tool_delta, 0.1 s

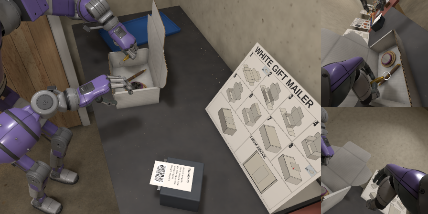R -128 624 625, 64 71 30, 64 -70 31, 52, tips 15 13 124, 21 81 125, 4 80 126, -13 81 121. L -124 710 927, 24 95 22, -68 0 73, 2, tips 17 -34 107, 18 -56 108, 6 -44 67, -10 -41 59. Base. Camera 1615, 0 74 68, 100 0 0

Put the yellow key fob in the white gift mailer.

R500500500500500500501t500500500i500500500r500500500 L512500534500500500499t500498499i500503498m500500500r500500500 B500500500
